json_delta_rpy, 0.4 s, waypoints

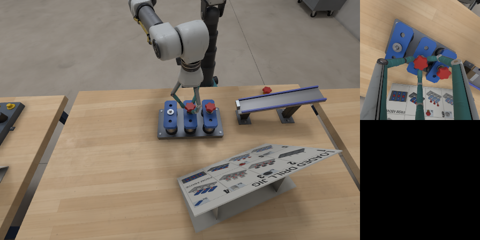R 673 -361 142, 0 0 -100, 29 96 0, 40, tips 0 -24 199, 23 15 198, -24 13 199. Base. Camera 1068 -494 679, -53 12 -84, 26 96 -3

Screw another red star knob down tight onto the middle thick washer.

{"arm": {"position": {"x": -1.1, "y": 1.8, "z": -0.6}, "rotation": {"roll": -0.1, "pitch": 0.4, "yaw": -51.8}, "grip": 0.14, "thumb": {"thumb_x": 1.0, "thumb_y": 16.8, "thumb_z": -4.2}, "index": {"index_x": -27.0, "index_y": -14.0, "index_z": -9.0}, "middle": {"middle_x": 29.0, "middle_y": -9.8, "middle_z": -9.1}}, "base": {"forward": 0.0, "left": 0.2, "turn_left": 0.0}}
